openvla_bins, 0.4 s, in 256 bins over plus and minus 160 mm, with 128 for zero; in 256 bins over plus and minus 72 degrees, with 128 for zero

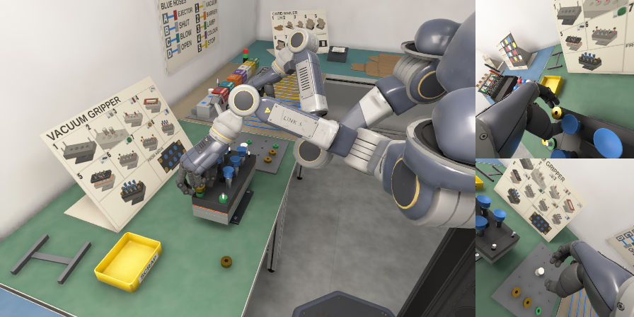R 66 -154 948, -1 82 57, -98 -12 16, 32, tips 15 23 124, 24 70 125, 7 70 126, -10 40 66, -21 39 60. L -93 65 729, 0 82 57, 89 -25 37, 35, tips 14 -21 124, 24 -71 125, 6 -72 125, -10 -40 62, -21 -39 56. Base. Camera 1411, 0 -82 -57

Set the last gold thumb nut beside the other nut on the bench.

128 128 128 128 128 128 86 128 128 128 128 128 128 128 128 128 128 128 128 128 128 128 128 128 128 129 165 153 95 128 128 128 128 128 128 128 128 128 128 128 130 128 128 129 128 128 128
